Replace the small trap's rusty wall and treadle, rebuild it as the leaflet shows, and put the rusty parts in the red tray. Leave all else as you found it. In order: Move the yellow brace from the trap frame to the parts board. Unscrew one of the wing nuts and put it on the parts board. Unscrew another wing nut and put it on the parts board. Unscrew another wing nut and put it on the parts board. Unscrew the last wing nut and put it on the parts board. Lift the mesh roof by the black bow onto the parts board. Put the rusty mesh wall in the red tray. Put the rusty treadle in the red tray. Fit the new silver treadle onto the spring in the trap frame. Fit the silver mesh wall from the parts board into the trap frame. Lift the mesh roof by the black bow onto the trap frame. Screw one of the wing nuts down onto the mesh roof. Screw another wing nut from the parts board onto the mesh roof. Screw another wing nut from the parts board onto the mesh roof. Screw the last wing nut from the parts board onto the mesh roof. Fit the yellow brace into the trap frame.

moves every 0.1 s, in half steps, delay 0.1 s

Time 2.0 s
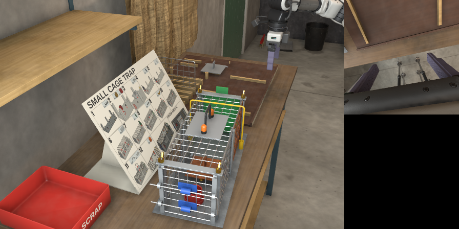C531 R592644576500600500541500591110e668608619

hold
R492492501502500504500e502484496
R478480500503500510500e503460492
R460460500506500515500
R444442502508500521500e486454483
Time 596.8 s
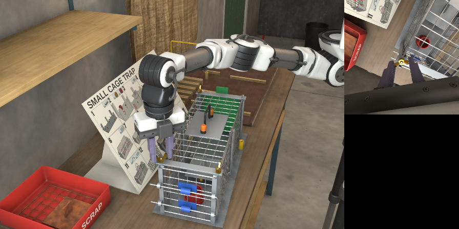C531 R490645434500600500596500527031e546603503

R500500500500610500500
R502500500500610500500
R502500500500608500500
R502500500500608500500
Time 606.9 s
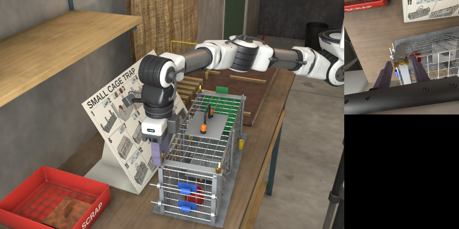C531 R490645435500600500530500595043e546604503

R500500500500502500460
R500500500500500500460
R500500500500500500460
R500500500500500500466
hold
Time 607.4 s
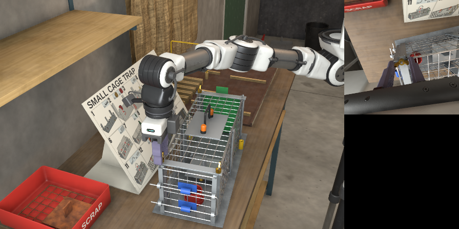C531 R489645434500600500531500595031e546604503

hold
R500500500500514500500
R500500500500538500500
R500500500500566500500
R500500500500592500500
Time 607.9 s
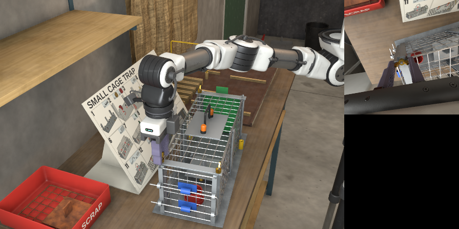C531 R489645434500600499542500591031e546604503

R500500500500608500500
R500500498500612500500
R500500498500614500500
R500500498500614500500
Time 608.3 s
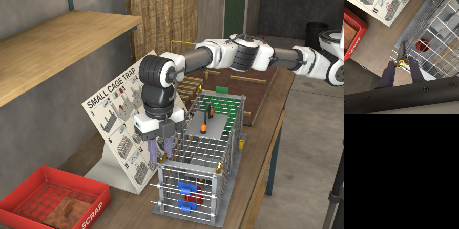C531 R489645435500600500591500542031e546603503

R500500500500612500500
R500500500500610500500e506490497
R500500500500604500500
R500500498500594500500
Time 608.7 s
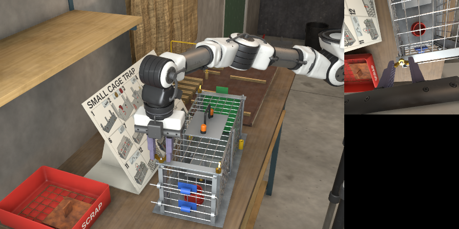C531 R490645435499600500594500465031e547602503

R500500498500582500500
R500500500500572500500
R500500500498564500500
R500500500498556500500
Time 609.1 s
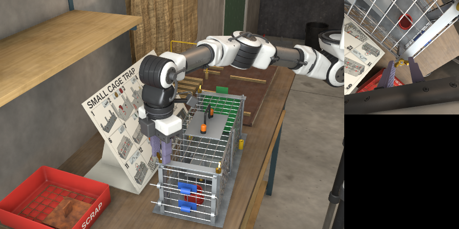C531 R490645435500600500557500418031e547601503

R500500498500548500500
R500500498500540498500
R500500498498534498500
R500500500498528500500
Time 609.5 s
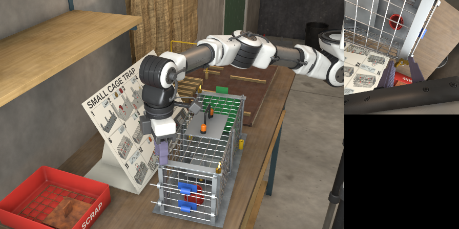C531 R490645434500600500525500403031e547601502

R500500498498524500500
R500500498498522500500
R500500498500520500500
R500500498500516500500
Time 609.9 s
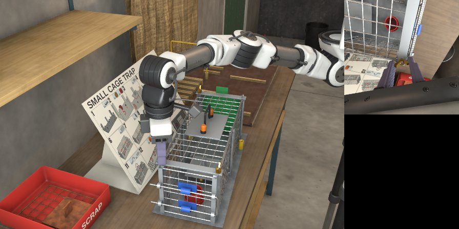C531 R490645434500600500508500400031e547601502

R500500498498514500500
R498500500500514500500
R498500500500514500500
R498500498498514500500
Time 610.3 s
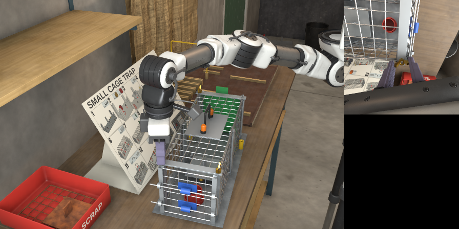C531 R490645434500600500498500400031e548601502

R498500498500512500500
R498500498500508500500
R498500498498506500500
R498500500498506500500
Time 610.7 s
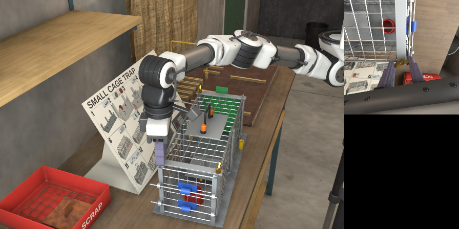C531 R490645434500600500491500400031e548601502

R498500500500506500500
R498500498500506500500
R498500498500506500500
R498500498500506500500
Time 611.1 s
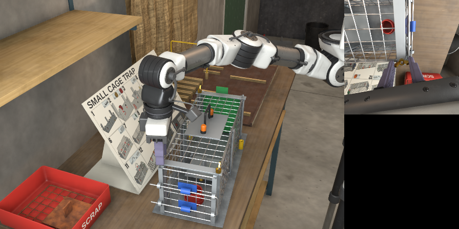C531 R490645434500600500488500401031e548601502

R498500500500506500500
R498500500500506500500
R498500498500506500500
R498500498500506502500
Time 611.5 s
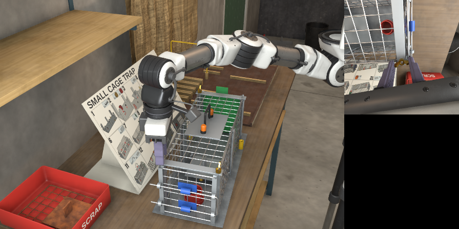C531 R490645434500600500485500401031e548601502

R498500498500506502500
R498500500498506500500
R498500500498506500500
R498500500500506500500
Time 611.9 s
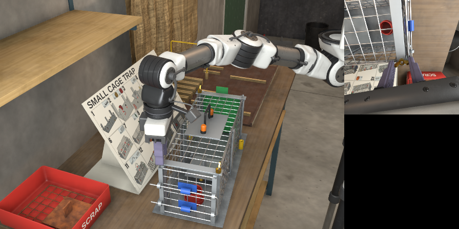C531 R490645434500600500482500402031e548600502

R498500498500508500500
hold
R498500500500506502500
R498500500500506502500
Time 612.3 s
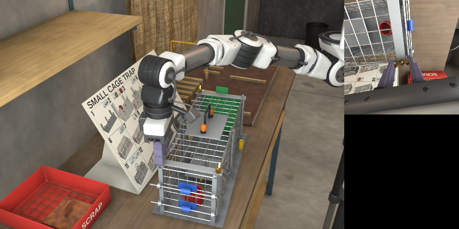C531 R490645434501600500479500402031e548601502

R498500500500508500500
hold
R498500500500506500500
R498500500500506500500
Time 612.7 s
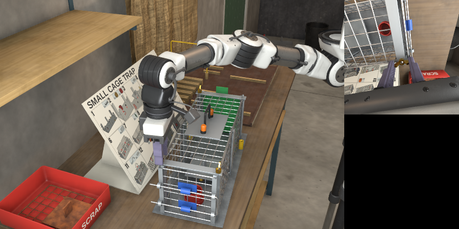C531 R490645434500600500477500403031e548600502

R498500500500508500500
R500500500500508500500
hold
R500500500500506502500
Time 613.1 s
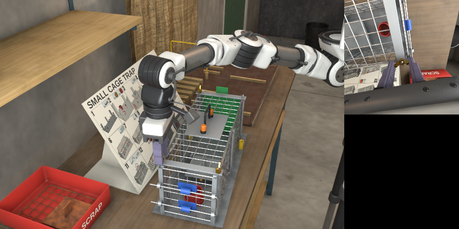C531 R490645434500600500474500403031e548600502

R500500500500508502500
R500500500500508500500
hold
R500500500500506500500
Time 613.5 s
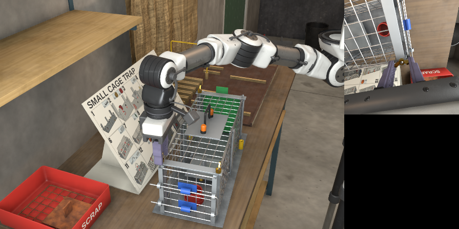C531 R489645434500600500471500404031e548600502

R500500500500508500500
R500500500500508500500
R500502500500508500500
hold
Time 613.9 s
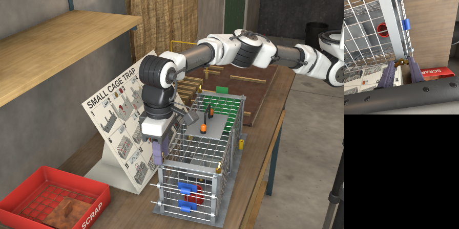C531 R489645434500600500468500405031e548600502

R500500500500508500500
hold
R500500500500508500500
hold
